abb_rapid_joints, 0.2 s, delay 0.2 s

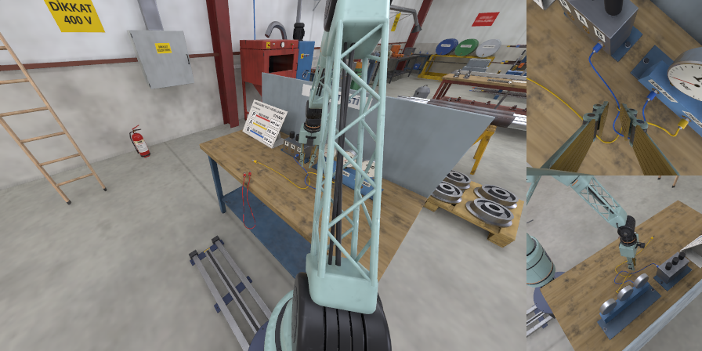R joints 49 39 103 -3 32 9, 551 -619 107, 6 -11 -99, -83 -56 1, 29. Torso joints 155. Base. Camera 45 154 716, 60 -50 -62, -65 -76 0
MoveAbsJ [49.2,38.7,102.8,-3.1,31.7,9.1], vmax, fine, tool0;
g_MoveTo 29.3;
Set_torso [155.0];
Set_base [0.0,0.0,0.0];

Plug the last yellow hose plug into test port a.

MoveAbsJ [43.2,40.5,98.2,0.8,34.2,-6.0], vmax, fine, tool0;
